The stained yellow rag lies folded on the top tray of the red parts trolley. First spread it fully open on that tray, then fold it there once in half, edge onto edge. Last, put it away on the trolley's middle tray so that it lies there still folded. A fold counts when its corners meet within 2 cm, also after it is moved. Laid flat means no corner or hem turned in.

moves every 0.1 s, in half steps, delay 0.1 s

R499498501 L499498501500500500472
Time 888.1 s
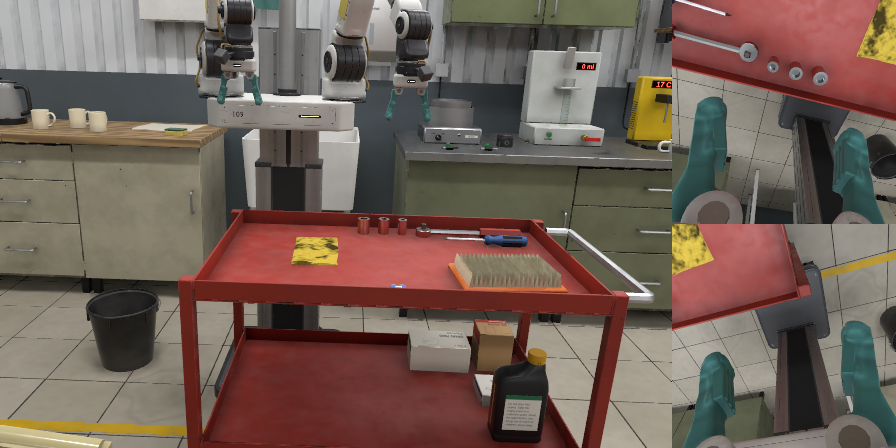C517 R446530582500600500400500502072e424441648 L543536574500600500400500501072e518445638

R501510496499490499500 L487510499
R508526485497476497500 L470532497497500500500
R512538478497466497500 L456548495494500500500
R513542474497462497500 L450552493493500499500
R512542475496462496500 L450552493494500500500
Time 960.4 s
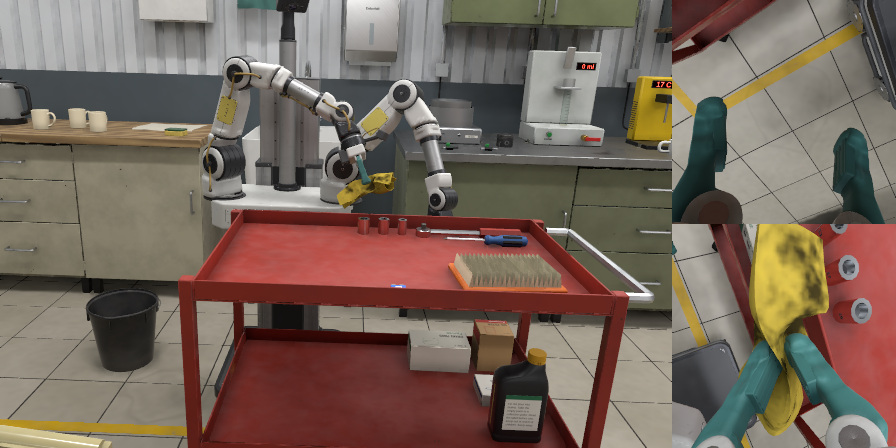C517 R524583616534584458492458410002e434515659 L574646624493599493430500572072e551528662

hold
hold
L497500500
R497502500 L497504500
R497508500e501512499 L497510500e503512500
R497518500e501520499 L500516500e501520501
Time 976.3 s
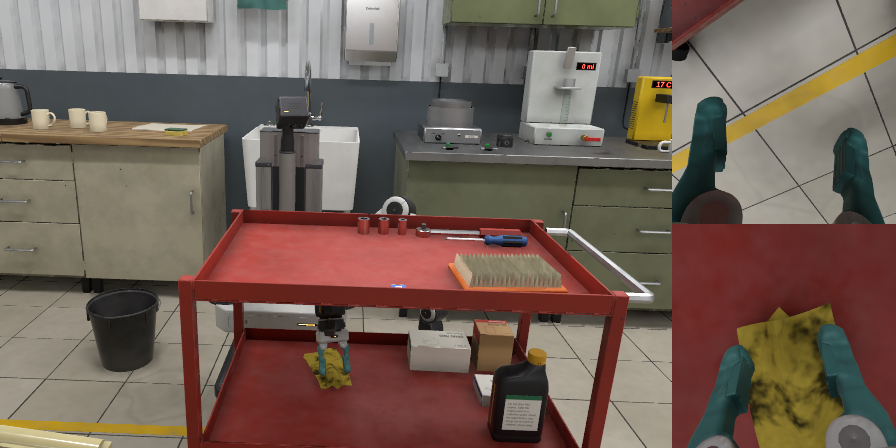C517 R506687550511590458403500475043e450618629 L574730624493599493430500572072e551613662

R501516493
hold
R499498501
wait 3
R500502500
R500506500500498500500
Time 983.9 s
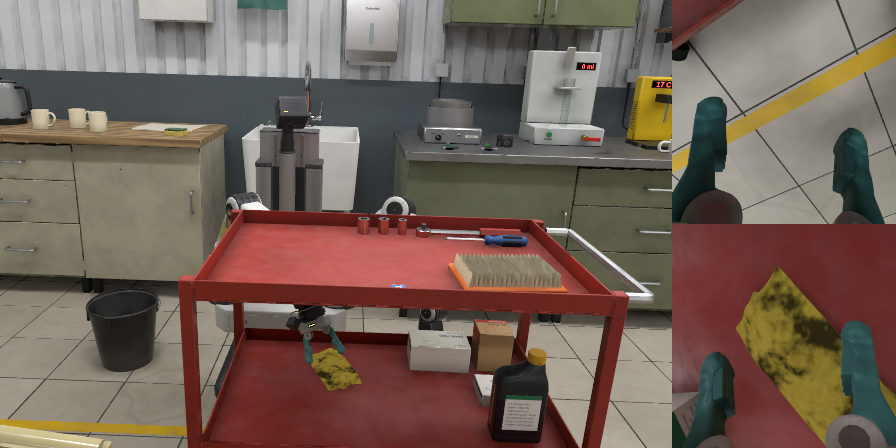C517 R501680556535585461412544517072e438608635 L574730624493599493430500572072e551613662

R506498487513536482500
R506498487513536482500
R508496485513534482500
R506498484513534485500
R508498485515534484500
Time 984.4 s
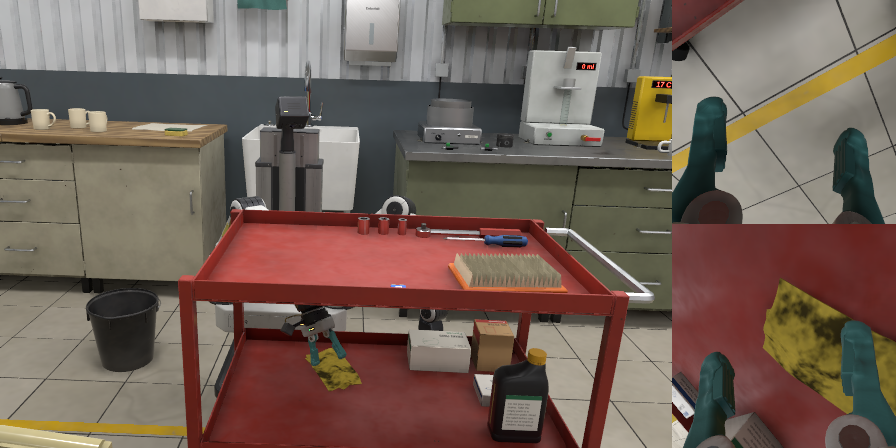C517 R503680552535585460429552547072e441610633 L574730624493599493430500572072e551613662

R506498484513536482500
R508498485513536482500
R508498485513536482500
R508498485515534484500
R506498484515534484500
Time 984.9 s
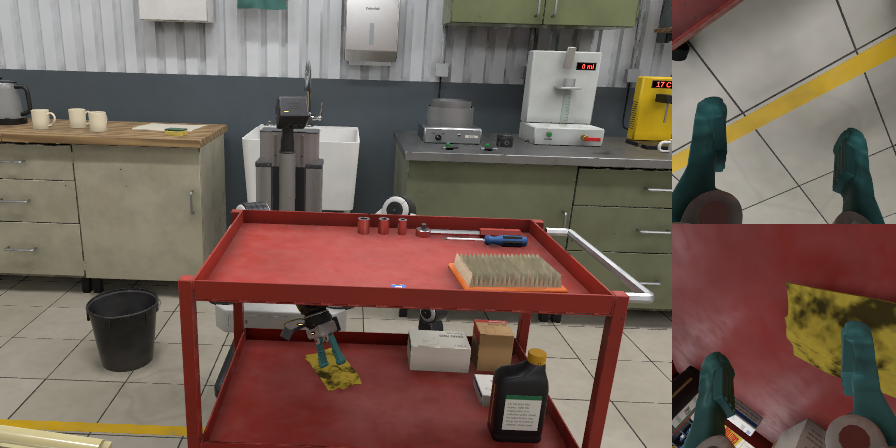C517 R505680548535585460455552572072e445613631 L574730624493599493430500572072e551613662

R508498485513534482500
R509500484513536482500
R509500484513536482500
R506500484515536484500
R508500485515534484500
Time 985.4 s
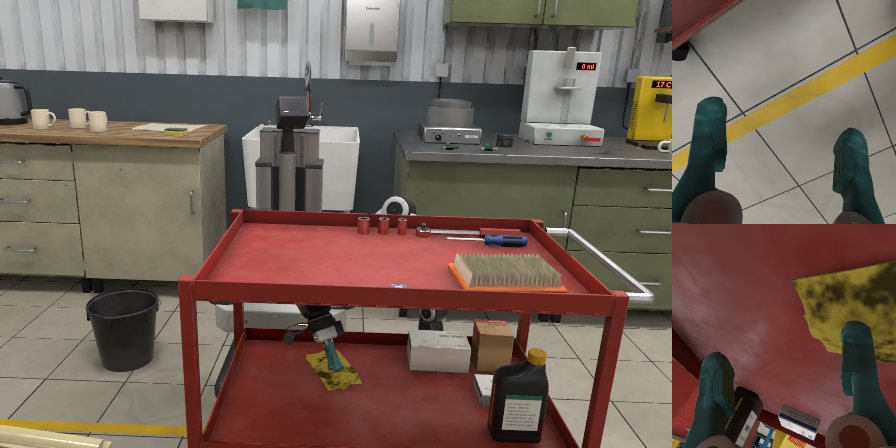C517 R507680543535585460487546588072e448617629 L574730624493599493430500572072e551613662

R508500485512534484500
R509502484512536484500
R508500483513536482500
R508500485515534484500
R508500485515534484500
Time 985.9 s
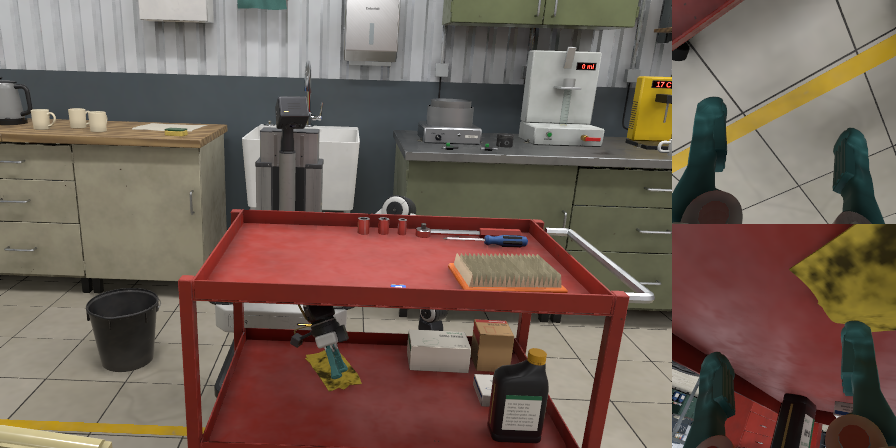C517 R510681539535585460520535592072e452621627 L574730624493599493430500572072e551613662

R509500484513536482500
R506500484512534484500
R504498490507522490500
hold
hold
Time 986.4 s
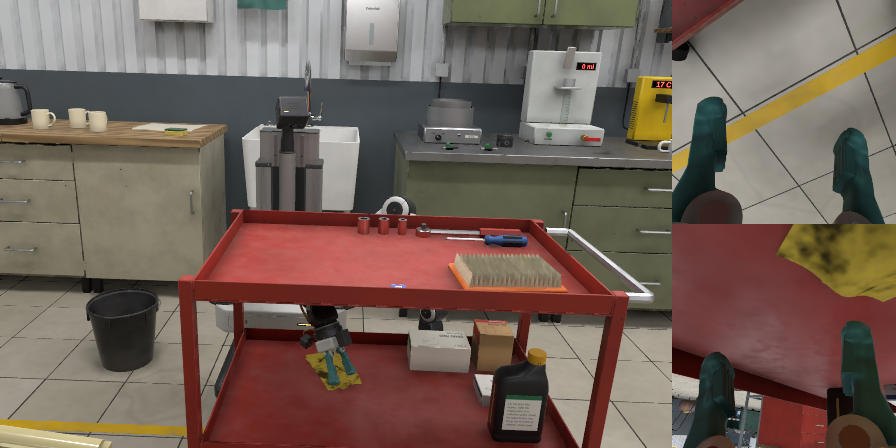C517 R511681536535585460546522586072e454626624 L574730624493599493430500572072e551613662

hold
R505502515508508494462
R513506528518516489500
R516508536522520488500
R516508536522520488500
R515512537521520489500
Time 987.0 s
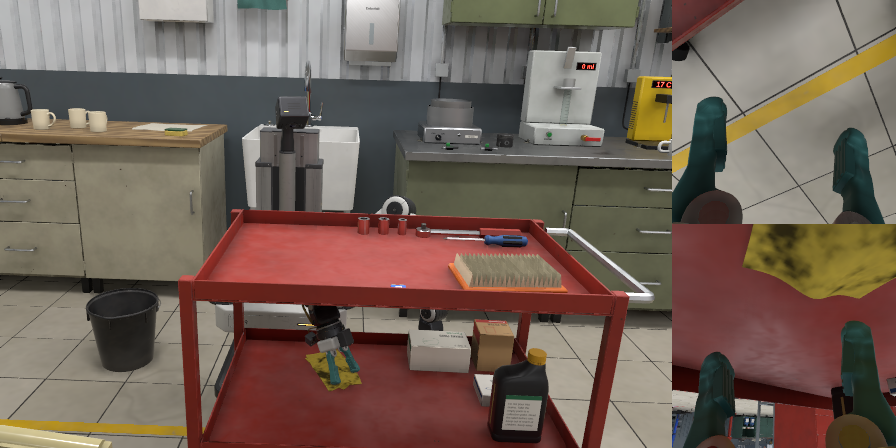C517 R514683540536586465555511583071e455626625 L574730624493599493430500572072e551613662

R514520535518518492500
R511526529513510498500
R505528521507504501500
R501518511504500501500
R500506506
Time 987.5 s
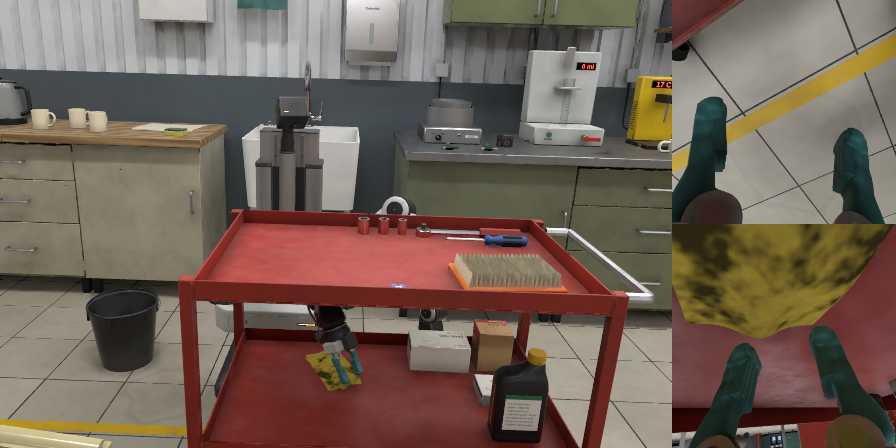C517 R517688547536589472564498577034e457625627 L574730624493599493430500572072e551613662

hold
R499498501
hold
R497502500500502500500
R499508501500506500500
R499512501
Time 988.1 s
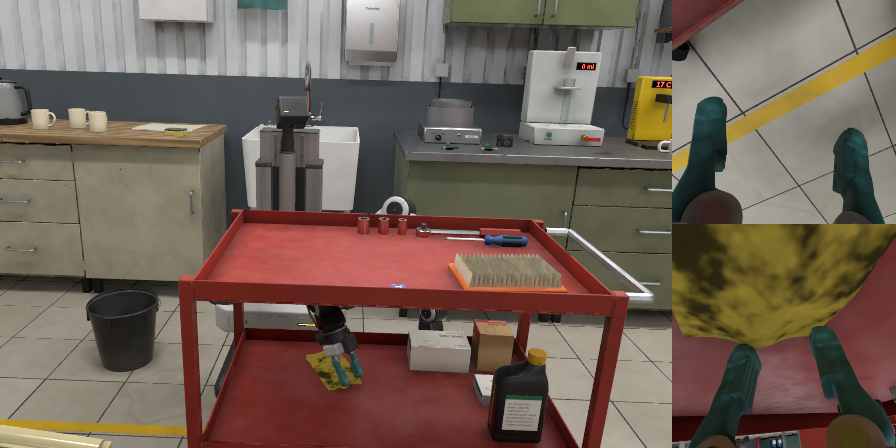C517 R517689548536589472564497576034e457626627 L574730624493599493430500572072e551613662

hold
hold
hold
R499502501500500500505
R499502501499502501511
R496502499499508501500
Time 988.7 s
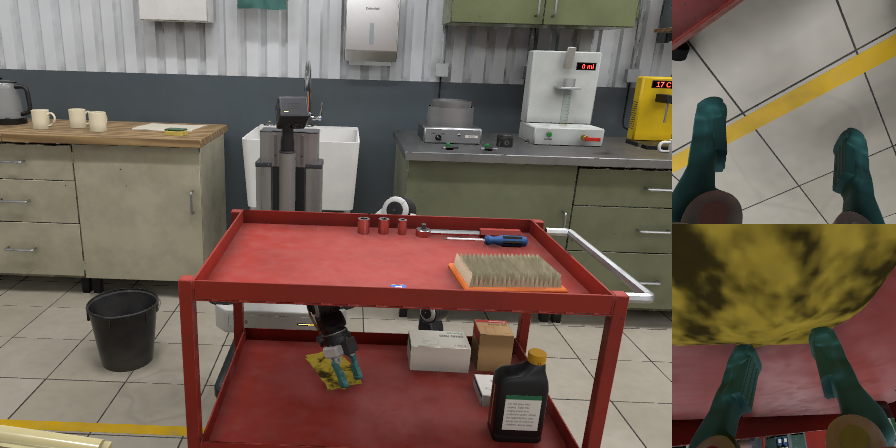C517 R517691548535589471566498575033e457626627 L574730624493599493430500572072e551613662

R493502499500512503517
R490502496500514503500
R490502496500514500511
R491502498500512500500
R490500499500510500506
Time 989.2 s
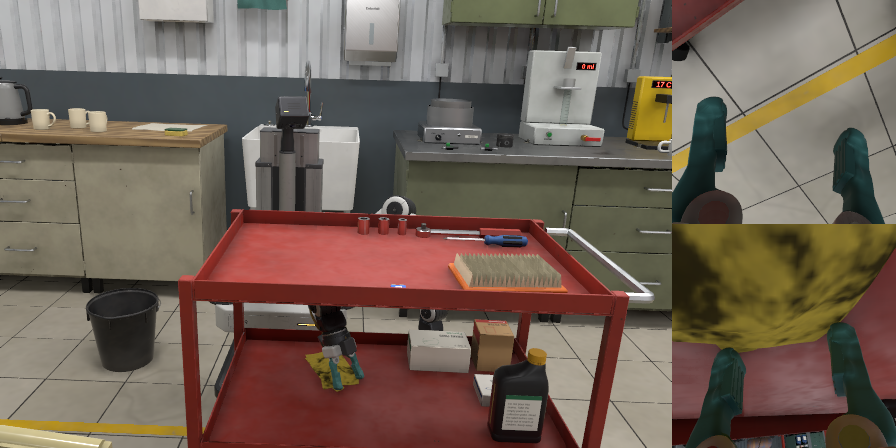C517 R515691547531589467574499568056e459626629 L574730624493599493430500572072e551613662

R491502498500510500500
R490500496500510500506
R490500496500508500500
R491500498500508500500
R491500498500506500500
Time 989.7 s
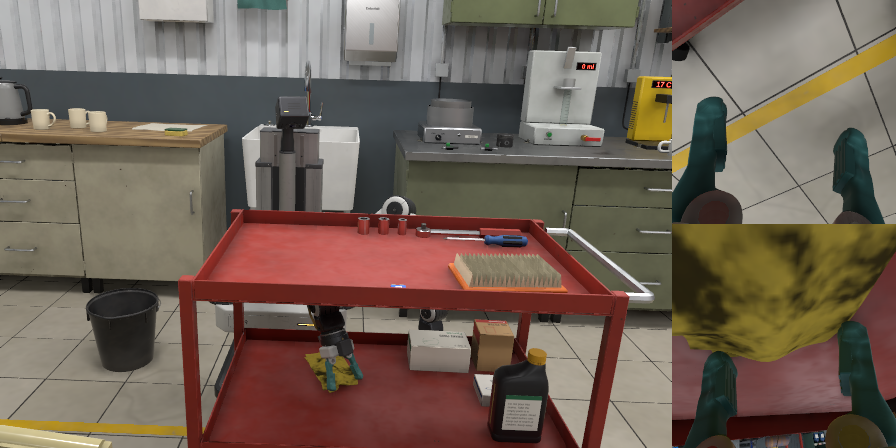C517 R513691546528589465579500562068e459625630 L574730624493599493430500572072e551613662

R491502498500506500500
hold
hold
hold
R495480488499498499504
R491460471494496497500
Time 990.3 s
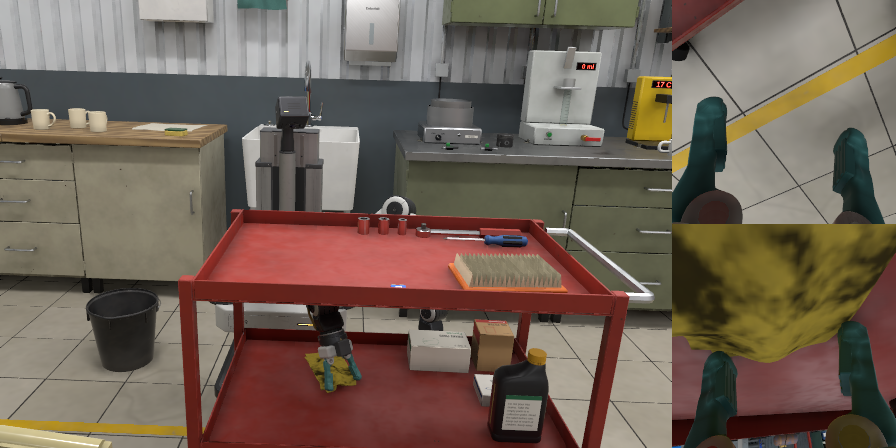C517 R512691546527589464581500559068e459625630 L574730624493599493430500572072e551613662

R483450441488490495500
R479458425487486494500
R483476441490490493500
hold
hold
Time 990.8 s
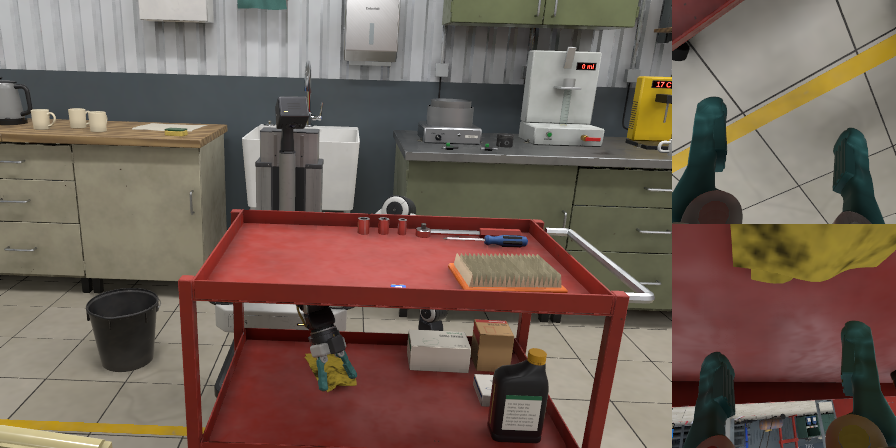C517 R509683533533586460576501565072e455629623 L574730624493599493430500572072e551613662

R499496501
hold
hold
hold
R504504525503502503480
R510510549507504504500
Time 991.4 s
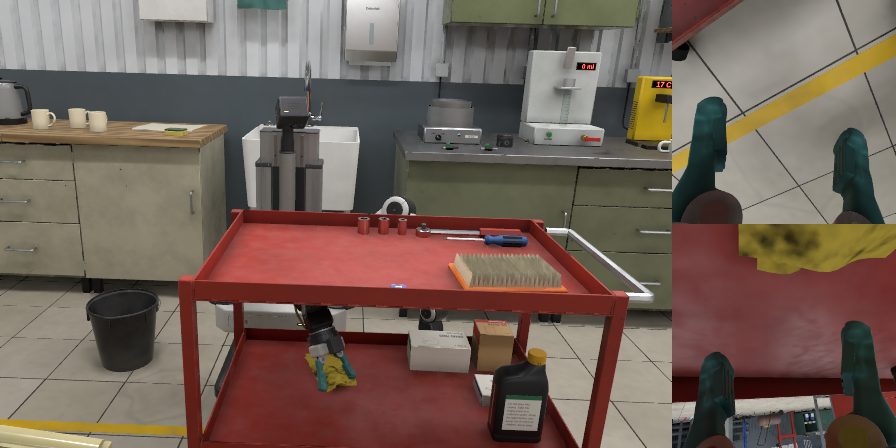C517 R508683533533585459576501565072e455629623 L574730624493599493430500572072e551613662

R511516559509506505500
R508520553509506505500
R506526538507504504500
R503528524507500501500
R499524510
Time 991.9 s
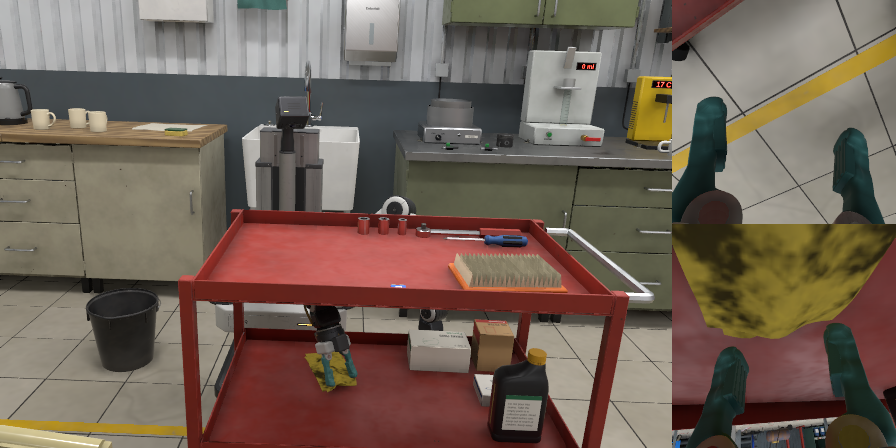C517 R511688544529589464579500562052e458624629 L574730624493599493430500572072e551613662

R497516506
R499508504
hold
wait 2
R499504501
R500504500500502503505
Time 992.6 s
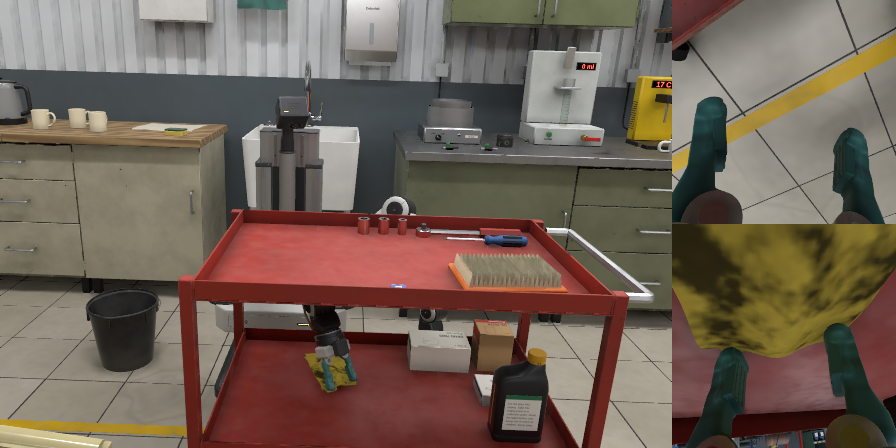C517 R511691545529589465578499562052e458624629 L574730624493599493430500572072e551613662

hold
R501504501500504500508
R503504503
R504504504500504500504
R504504504
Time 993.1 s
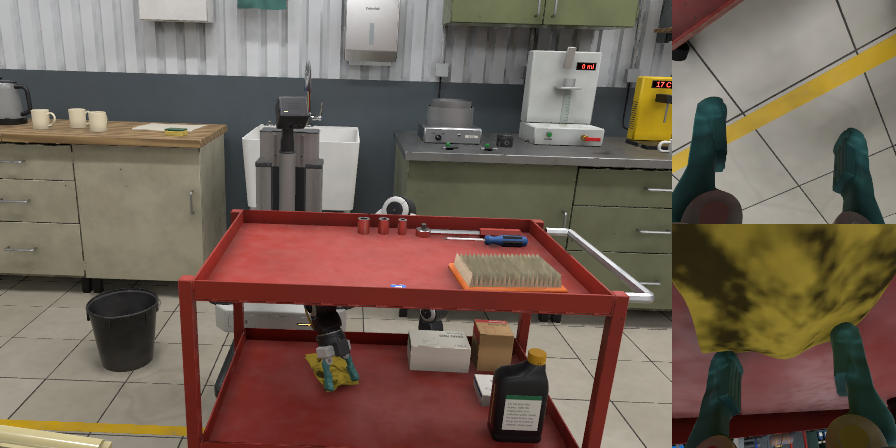C517 R511691545528589464579499561063e458625630 L574730624493599493430500572072e551613662

R503504503501504501500
R504504501
R504504501499504501500
R503504503499502501500
hold
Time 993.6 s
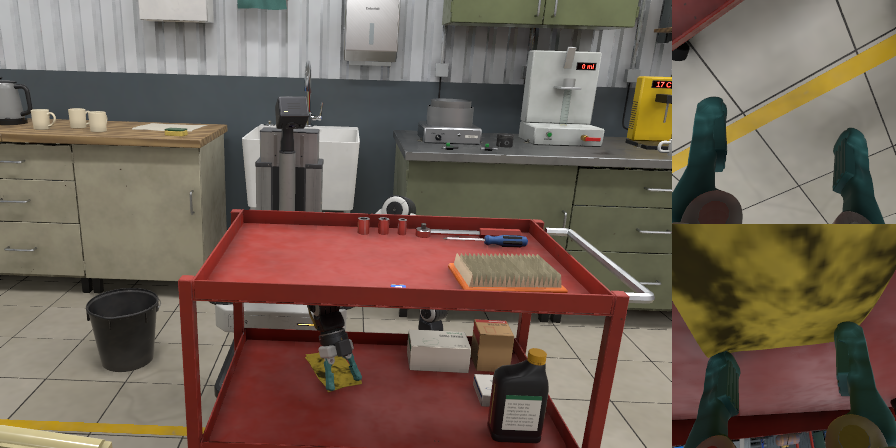C517 R513691546527589463581500558064e460626630 L574730624493599493430500572072e551613662

hold
R496484504500498500508
R489464512497496500500
R470450527491488498500
R455454543489482498500
R464472537
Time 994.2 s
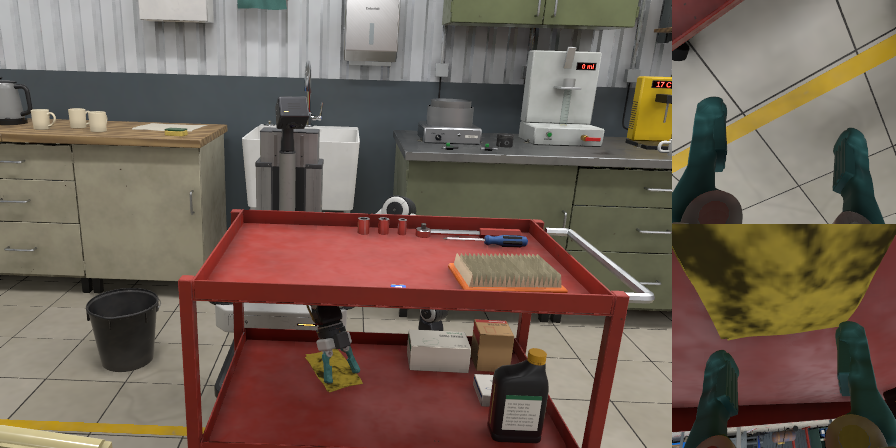C517 R510686548528588463579500561071e457620633 L574730624493599493430500572072e551613662

R484488518497494500500
hold
hold
hold
hold
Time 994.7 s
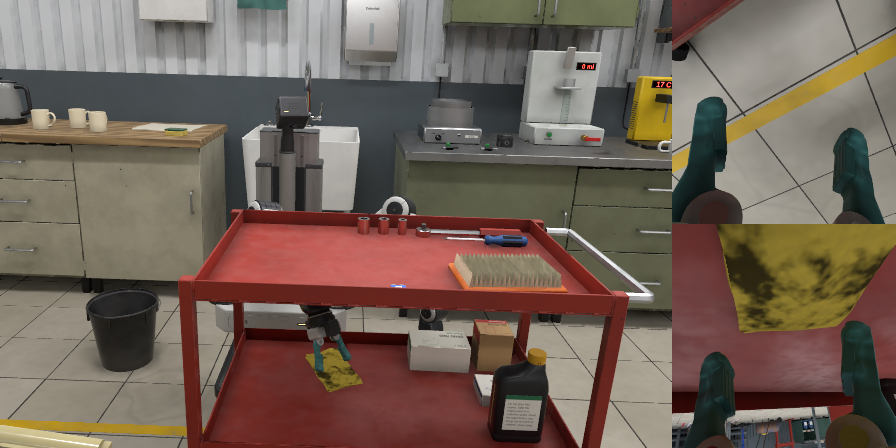C517 R506683552531587461575502566072e452614638 L574730624493599493430500572072e551613662

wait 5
R496490537497488503500
R494482573495476506500
R492476595490470508500
R492478598492468509500
R495478595493468510500
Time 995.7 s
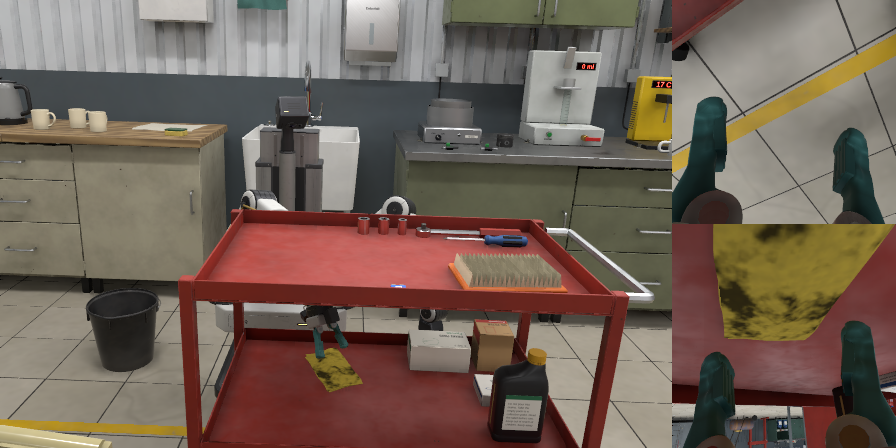C517 R505680566534586462565508576072e447607645 L574730624493599493430500572072e551613662

R499478591493466510500
R504476582494466513500
R508476577494466513500
R509476576494466513500
R510480579494466513500
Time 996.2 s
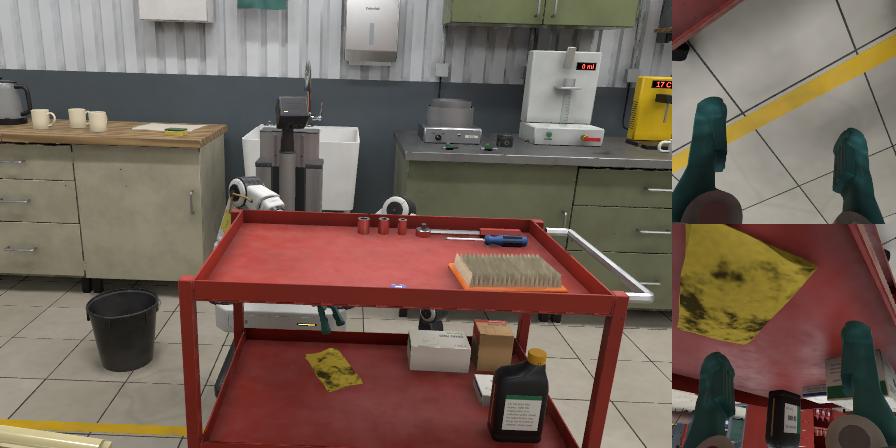C517 R505674586536587467540518590072e437600655 L574730624493599493430500572072e551613662

R510482584494466513500
R513486590492466515500
R513488593492466515500
R512490589492468515500
R506492559495480509500
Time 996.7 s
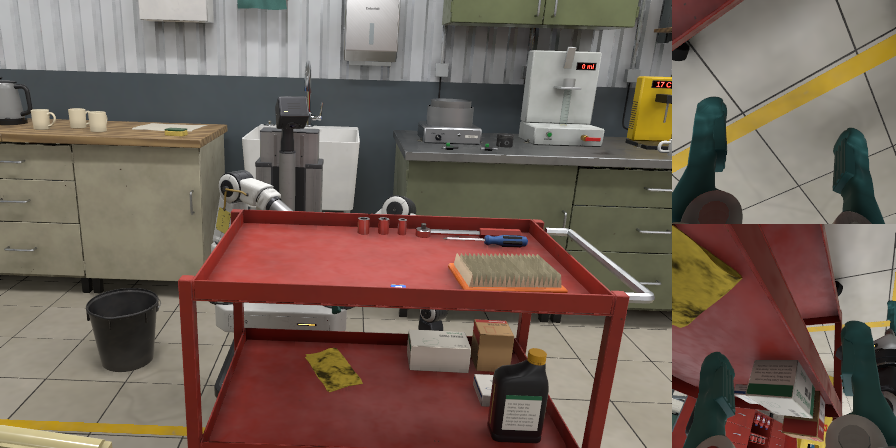C517 R508671608534589471510527596072e429597661 L574730624493599493430500572072e551613662

R501496525
hold
hold
hold
R500496530
R501492555500500503500
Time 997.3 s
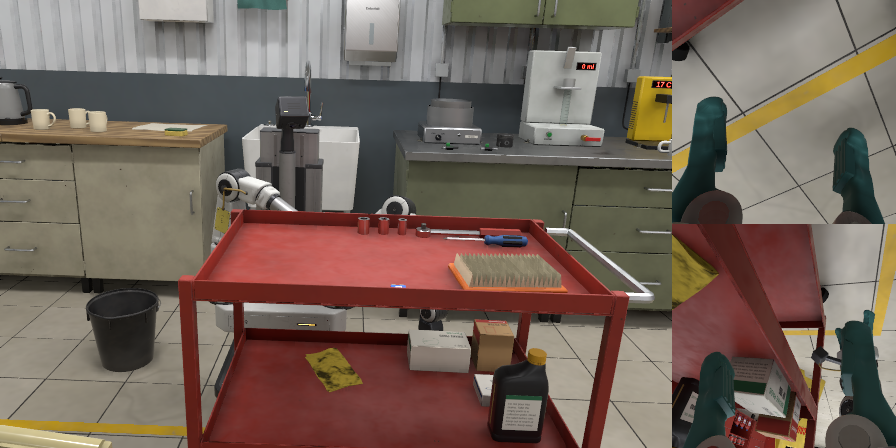C517 R509670613534590471503529596072e426597663 L574730624493599493430500572072e551613662

R501492547
R500496521
hold
hold
hold
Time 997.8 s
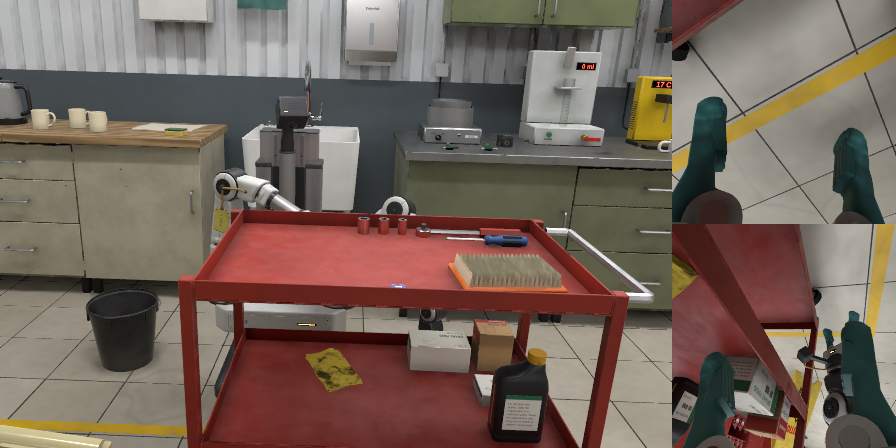C517 R509669621532590471503529596072e424597664 L574730624493599493430500572072e551613662

R499500499
hold
hold
hold
hold
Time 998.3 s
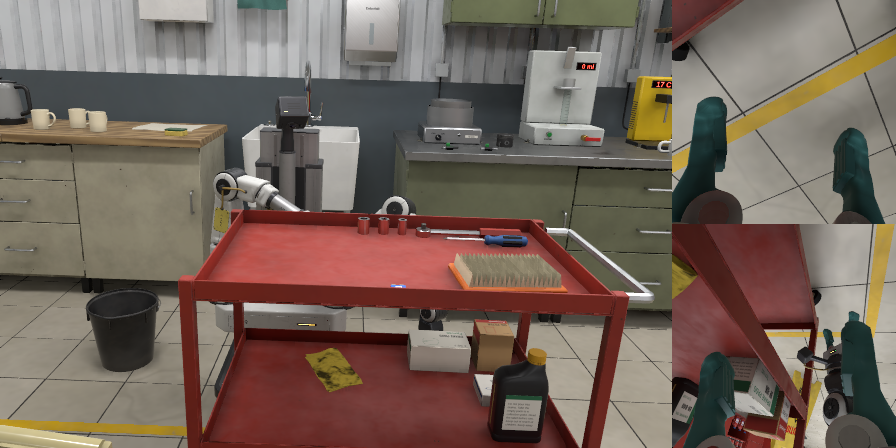C517 R509669620532590471503529596072e424597664 L574730624493599493430500572072e551613662

hold
hold
hold
hold
hold
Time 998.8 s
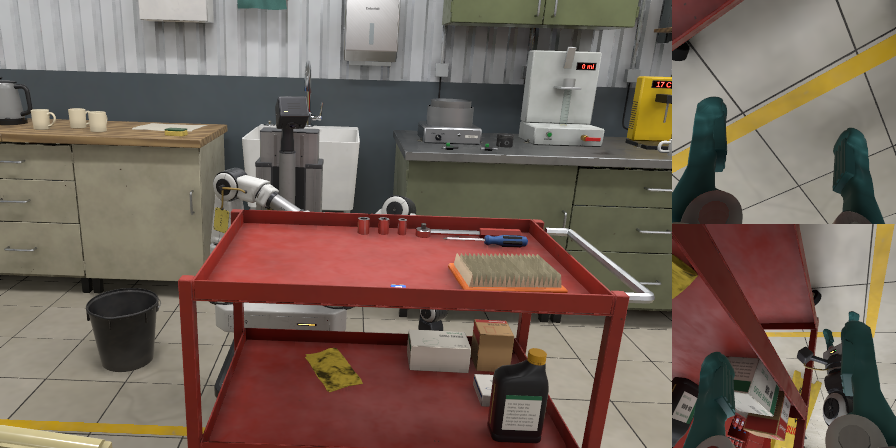C517 R509669620532590471503529596072e424597664 L574730624493599493430500572072e551613662

done
